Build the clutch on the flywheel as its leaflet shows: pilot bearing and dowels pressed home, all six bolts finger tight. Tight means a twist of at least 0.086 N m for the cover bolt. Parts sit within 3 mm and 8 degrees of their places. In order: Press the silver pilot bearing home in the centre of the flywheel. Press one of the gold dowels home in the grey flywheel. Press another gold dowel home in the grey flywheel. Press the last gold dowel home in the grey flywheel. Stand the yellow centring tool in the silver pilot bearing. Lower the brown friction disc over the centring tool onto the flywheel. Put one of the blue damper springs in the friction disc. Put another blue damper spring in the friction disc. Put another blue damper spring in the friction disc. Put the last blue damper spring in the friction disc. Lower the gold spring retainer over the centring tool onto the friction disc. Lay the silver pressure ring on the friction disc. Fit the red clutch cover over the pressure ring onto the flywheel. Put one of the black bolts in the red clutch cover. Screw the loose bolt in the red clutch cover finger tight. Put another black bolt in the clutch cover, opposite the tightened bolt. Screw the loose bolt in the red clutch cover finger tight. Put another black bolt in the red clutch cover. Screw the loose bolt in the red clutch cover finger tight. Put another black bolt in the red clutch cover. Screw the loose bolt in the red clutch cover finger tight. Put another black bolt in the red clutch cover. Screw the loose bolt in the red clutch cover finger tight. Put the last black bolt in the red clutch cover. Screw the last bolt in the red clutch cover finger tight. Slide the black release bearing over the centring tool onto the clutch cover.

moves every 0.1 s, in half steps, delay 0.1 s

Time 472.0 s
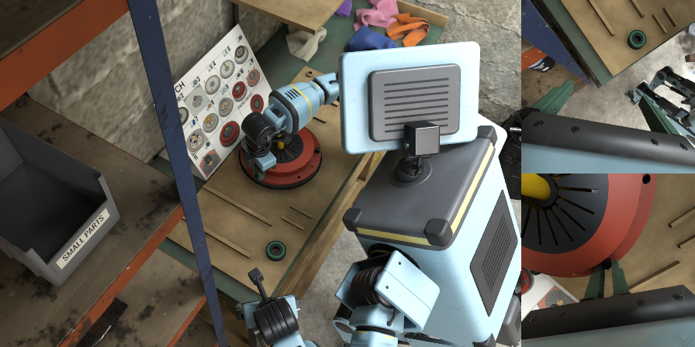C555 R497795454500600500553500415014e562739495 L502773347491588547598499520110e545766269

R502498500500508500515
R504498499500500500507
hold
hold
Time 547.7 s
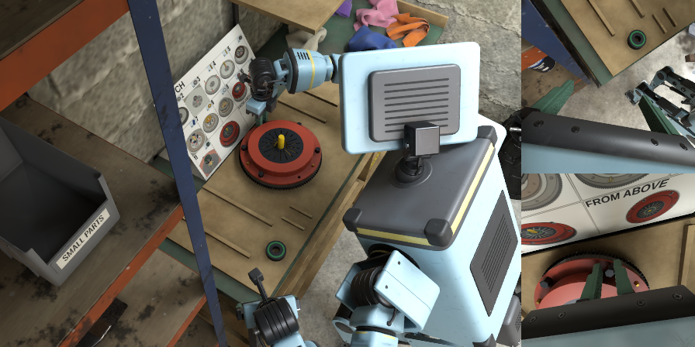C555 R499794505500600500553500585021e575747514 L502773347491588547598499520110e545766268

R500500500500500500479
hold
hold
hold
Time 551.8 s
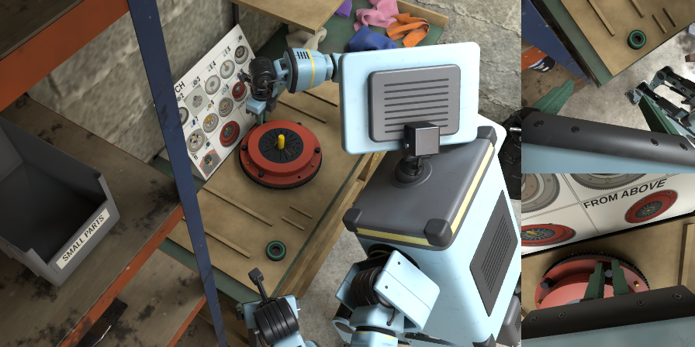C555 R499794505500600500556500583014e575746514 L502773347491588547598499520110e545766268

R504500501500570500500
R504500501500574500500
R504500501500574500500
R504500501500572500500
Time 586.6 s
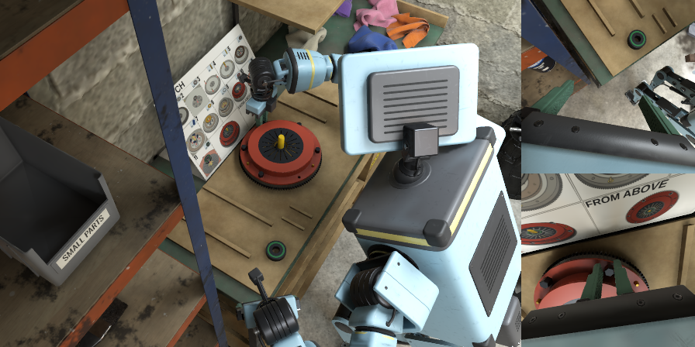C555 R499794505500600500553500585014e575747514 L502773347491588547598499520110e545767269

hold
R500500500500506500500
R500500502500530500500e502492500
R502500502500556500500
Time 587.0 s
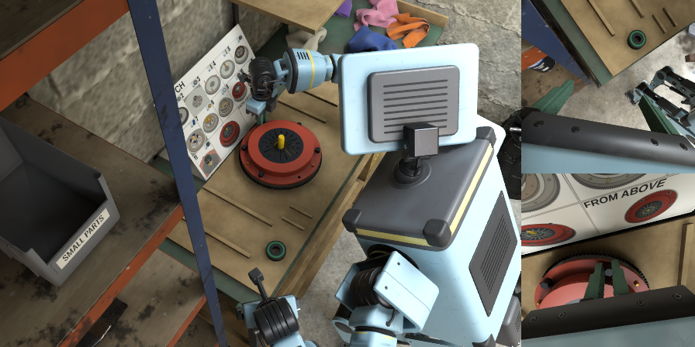C555 R499794505500600500556500583014e575747514 L502773347491588547598499520110e545767269

R502500502500568500500
R504500501500574500500
R504500501500574500500
R504500501500574500500
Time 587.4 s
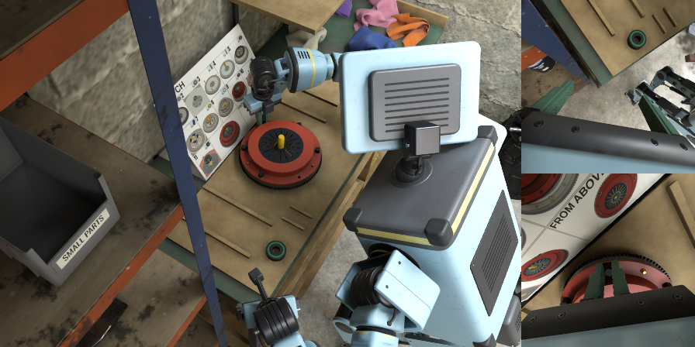C555 R500794506500600500590500544014e576746515 L502773347491588547598499520110e545766268

R504500501500570500500
R502500502500562500500
R502500500500538500500
hold
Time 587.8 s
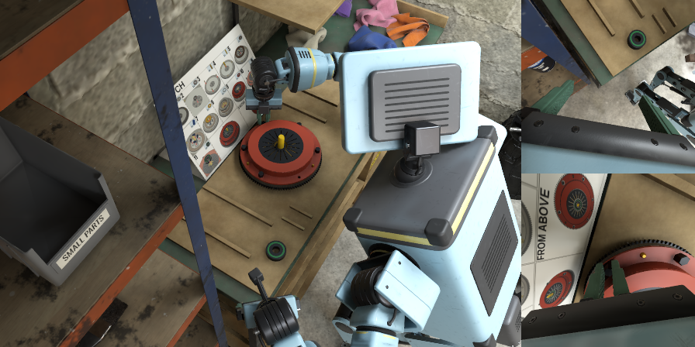C555 R500794506500600500600500499014e577746515 L502773347491588547598499520110e545766268

hold
hold
R500500500500500500515
R500500500500500500507
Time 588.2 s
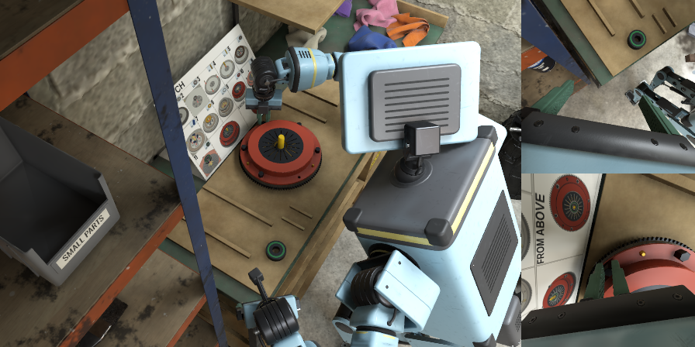C555 R500794506500600500600500496014e577746515 L502773347491588547598499520110e545766268

hold
hold
hold
hold
R498500500500484500500
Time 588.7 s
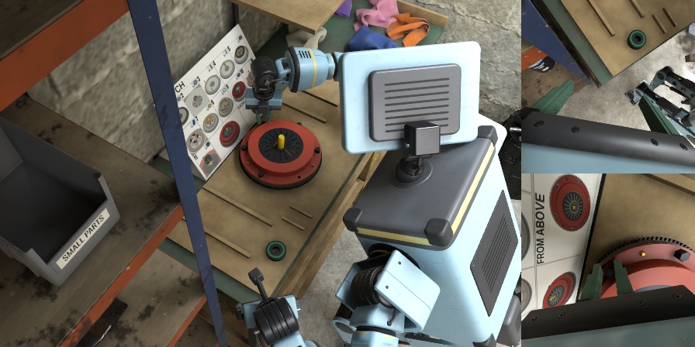C555 R500794506500600500600500496021e577746515 L502773347491588547598499520110e545766268

R498500500500456500500
R496500499500436500500
R496500499500426500500
R496500499500426500500
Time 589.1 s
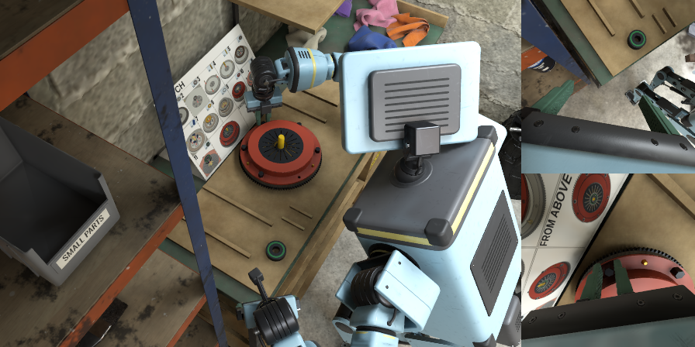C555 R500794506500600500595500530021e576746515 L502773347491588547598499520110e545766268

R495500497500426500500
R497500496500428500500
R497500496500432500500
R499500496500450500500
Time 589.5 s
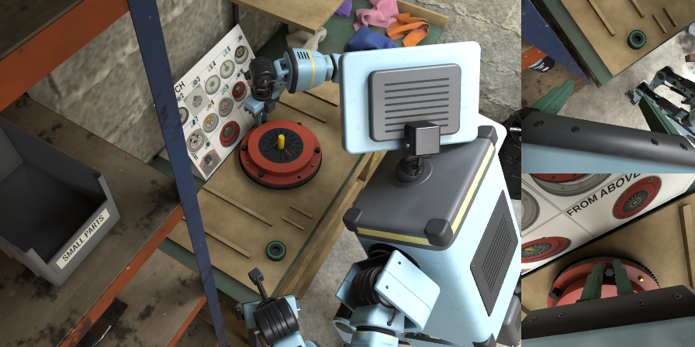C555 R499794506500600500561500579021e575747514 L502773347491588547598499520110e545766268

R500500498500476500500
hold
hold
R500500500500500500479
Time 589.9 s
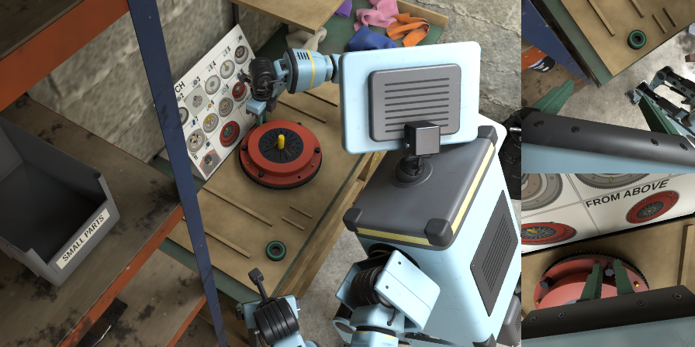C555 R499794505500600500553500585021e575747514 L502773347491588547598499520110e545766268

hold
hold
hold
R500500500500506500500
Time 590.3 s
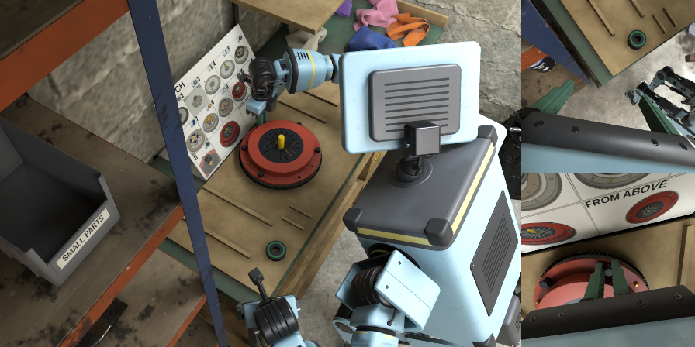C555 R499794505500600500552500585014e575747514 L502773347491588547598499520110e545766268

R500498500500530500500
R502498502500556500500e502490502
R502498502500570500500
R502498502500574500500
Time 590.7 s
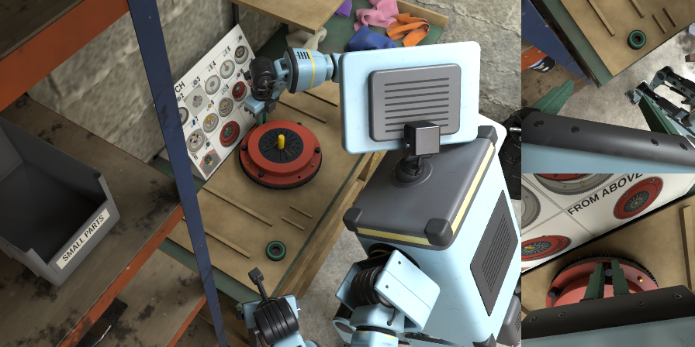C555 R499794506500600500574500567014e576746514 L502773347491588547598499520110e545766268

R502498502500574500500
R502498502500574500500
R502498502500570500500
R502498500500562500500
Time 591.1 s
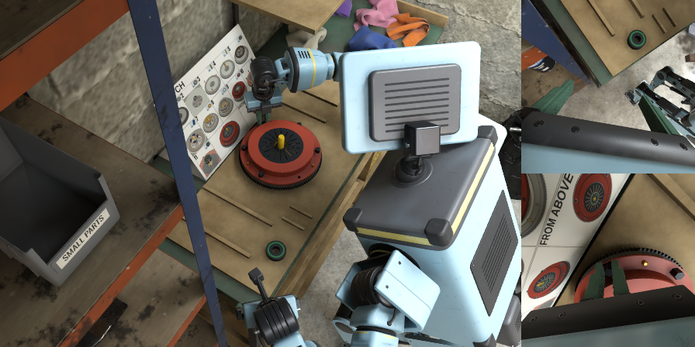C555 R500794506500600500598500519014e576746515 L502773347491588547598499520110e545766268

R500498500500536500500
R500498500500514500514
R498498500500502500507
hold
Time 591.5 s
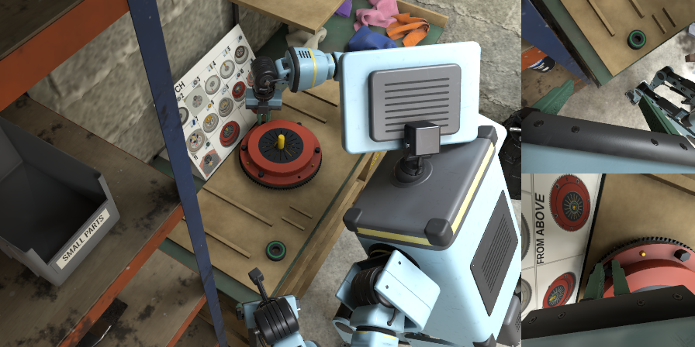C555 R500794506500600500600500496022e577746515 L502773347491588547598499520110e545766268

hold
hold
hold
hold
hold
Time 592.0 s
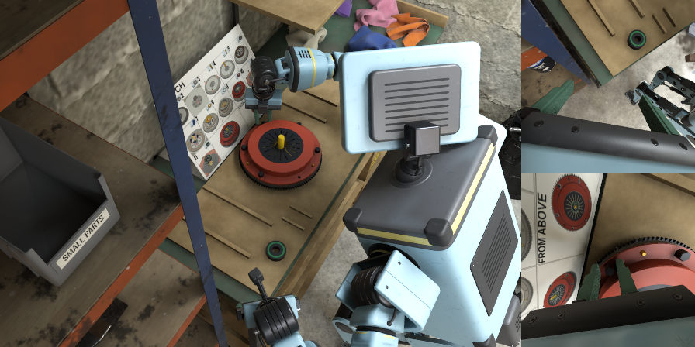C555 R500794506500600500600500497025e576746515 L502773347491588547598499520110e545766268

R500500500500496500500
R500500500500472500500
R498500500500444500500
R498502498500430500500
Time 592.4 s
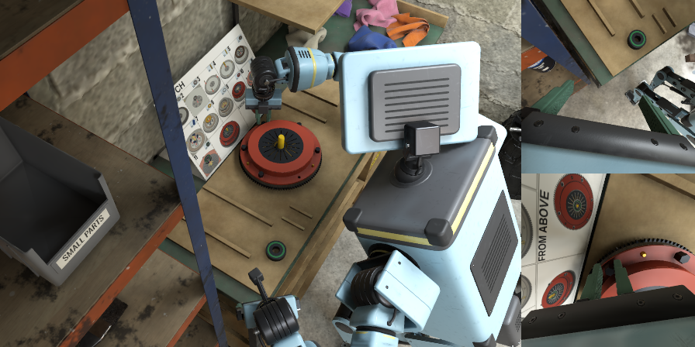C555 R500794506500600500600500505021e576746515 L502773347491588547598499520110e545766268

R498502498500426500500
R498500498500424500500
R495500497500426500500
R495500497500430500500
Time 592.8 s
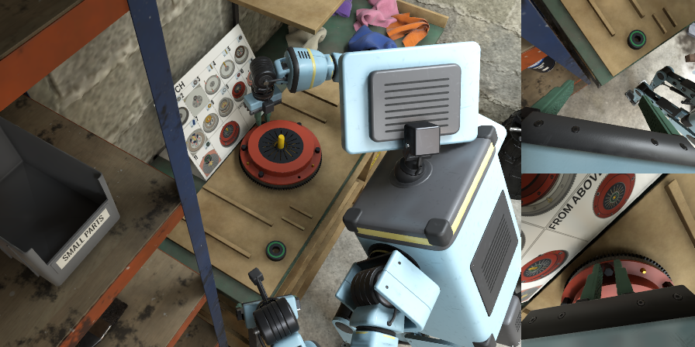C555 R499794506500600500583500556021e576746515 L502773347491588547598499520110e545766268

R497500496500440500500
R500500498500464500500
R500502498500488500500
R500500500500498500500
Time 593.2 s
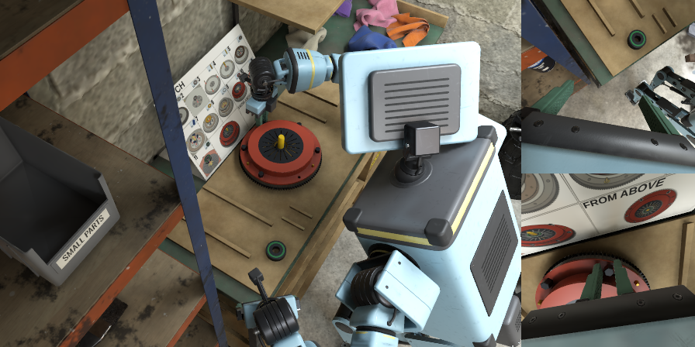C555 R499794505500600500554500584021e575747514 L502773347491588547598499520110e545766268

hold
hold
R500500500500500500479
hold
hold
